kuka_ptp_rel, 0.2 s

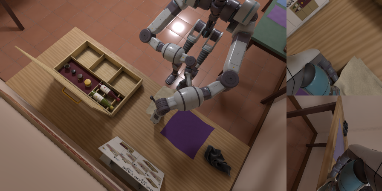R joints 62 24 -79 122 -11 -77 7, 585 110 855, 70 -30 -65, 43 90 5, 13, tips 21 42 154, 30 75 154, 6 75 155. L joints 101 19 -88 57 76 -83 37, 847 99 868, -57 8 -82, -82 -4 57, 14, tips 21 -41 153, 30 -75 154, 6 -75 154. Torso joints 480. Base. Camera 1327 168 2197, -37 -18 -91, -59 81 8

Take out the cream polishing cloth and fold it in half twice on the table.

R: PTP_REL {A1 -1.70, A2 2.06, A3 1.44, A4 0.65, A5 -1.67, A6 5.20, A7 4.62}
R: GRIP(18.9)
R: SET_thumb({thumb_x 0.0, thumb_y -1.1, thumb_z 0.0})
R: SET_index({index_x 0.0, index_y 0.9, index_z 0.2})
R: SET_middle({middle_x 0.0, middle_y 1.2, middle_z -0.1})
L: PTP_REL {A1 0.14, A2 -0.29, A3 0.06, A4 -0.62, A5 0.10, A6 -0.13, A7 -0.36}
L: GRIP(19.2)
L: SET_index({index_x 0.0, index_y -1.1, index_z -0.2})
L: SET_middle({middle_x 0.0, middle_y -1.5, middle_z 0.0})
